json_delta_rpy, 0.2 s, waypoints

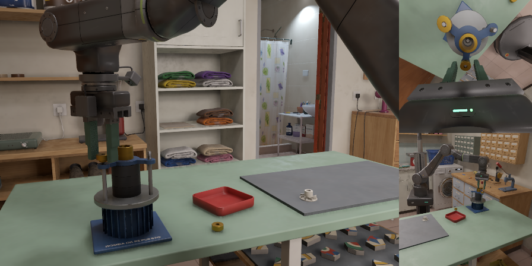R 463 544 180, 0 1 -100, -48 -88 -1, 40. Camera -165 350 318, 99 1 -16, 1 -100 -1

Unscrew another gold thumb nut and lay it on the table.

{"arm": {"position": {"x": -0.1, "y": -0.2, "z": 0.0}, "rotation": {"roll": -0.1, "pitch": 0.0, "yaw": -14.5}}}
